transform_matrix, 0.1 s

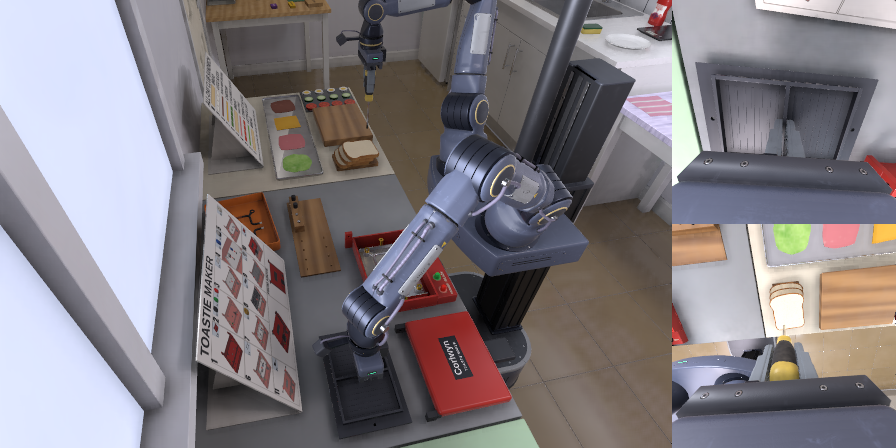R 320 -353 1111, 0 0 -100, 0 -100 0, 29. L 527 431 852, 0 0 -100, 1 -100 0, 5. Base. Camera 661 840 1691, -14 -71 -69, -98 20 -1
right matrix: 1.000 -0.003 0.001 0.320 -0.003 -1.000 -0.001 -0.353 0.001 0.001 -1.000 1.111; gripper: 0.029
left matrix: 1.000 0.005 0.001 0.527 0.005 -1.000 -0.001 0.431 0.001 0.001 -1.000 0.852; gripper: 0.005
base: 0.000 0.000 0.000

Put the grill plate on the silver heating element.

right matrix: 1.000 -0.003 0.001 0.320 -0.003 -1.000 0.000 -0.353 0.001 0.000 -1.000 1.111; gripper: 0.000
left matrix: 1.000 0.005 0.003 0.527 0.005 -1.000 0.000 0.431 0.003 0.000 -1.000 0.865; gripper: 0.000
